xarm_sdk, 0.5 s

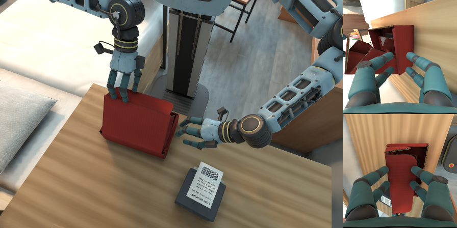R 469 -55 192, 42 1 -91, -91 -2 -42, 45, tips 19 -31 131, 19 31 131, -19 31 131, -19 -31 131. L 495 156 101, 4 -76 -65, 8 65 -75, 25, tips 19 21 131, 19 -21 131, -19 -21 131, -19 21 131. Base. Camera 742 174 699, -44 -12 -89, -34 94 4
right.set_servo_cartesian([469.1, -55.2, 191.8, -155.1, 0.2, -88.8])
right.set_gripper_position(345)
right.move_thumb(18.7, -30.5, 131.1)
right.move_index(18.6, 31.1, 131.2)
right.move_middle(-18.6, 30.6, 130.7)
right.move_ring(-18.6, -30.7, 130.8)
left.set_servo_cartesian([495.5, 156.4, 100.7, -130.7, 5.0, 178.7])
left.set_gripper_position(194)
left.move_thumb(18.7, 20.8, 131.4)
left.move_index(18.6, -20.9, 130.7)
left.move_middle(-18.6, -20.8, 131.1)
left.move_ring(-18.6, 21.4, 131.0)
base.move(0.0, 0.0, 0.0)

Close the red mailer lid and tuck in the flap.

right.set_servo_cartesian([468.9, -55.2, 191.1, -155.0, 0.3, -88.8])
right.set_gripper_position(357)
right.move_thumb(18.7, -30.1, 131.1)
right.move_index(18.6, 33.3, 131.4)
right.move_middle(-18.6, 30.8, 130.5)
right.move_ring(-18.6, -31.0, 131.6)
left.set_servo_cartesian([498.4, 112.7, 66.8, -128.2, 0.0, 180.8])
left.move_index(18.6, -20.5, 130.7)
left.move_middle(-18.6, -20.9, 131.1)
left.move_ring(-18.6, 22.2, 131.0)
base.move(0.1, 0.0, 0.0)
